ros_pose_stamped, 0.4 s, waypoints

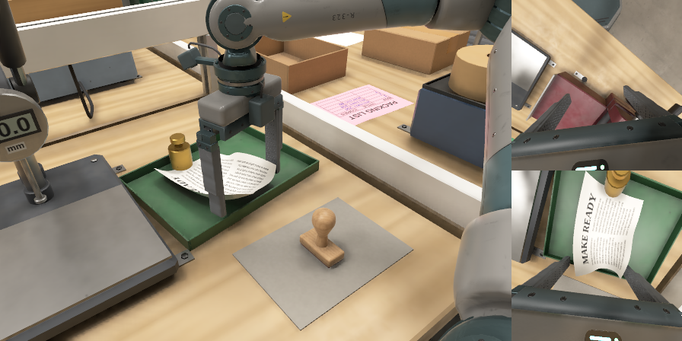R 323 -602 40, 0 0 -100, -48 -88 0, 128. L 678 -79 245, 0 0 -100, 0 100 0, 128. Camera 213 -121 409, 16 -81 -57, -98 -17 -3
right_pose: {position: {x: 0.3226, y: -0.6015, z: 0.0403}, orientation: {x: -0.969, y: 0.246, z: 0.002, w: 0.001}}
right_gripper: {position: 0.1280}
left_pose: {position: {x: 0.6776, y: -0.0791, z: 0.2449}, orientation: {x: 0.001, y: -1.000, z: -0.001, w: 0.001}}
left_gripper: {position: 0.1280}

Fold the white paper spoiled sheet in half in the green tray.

right_pose: {position: {x: 0.3530, y: -0.6181, z: 0.0342}, orientation: {x: -0.969, y: 0.246, z: 0.001, w: 0.000}}
left_pose: {position: {x: 0.6776, y: -0.0792, z: 0.2448}, orientation: {x: 0.001, y: -1.000, z: -0.001, w: 0.002}}
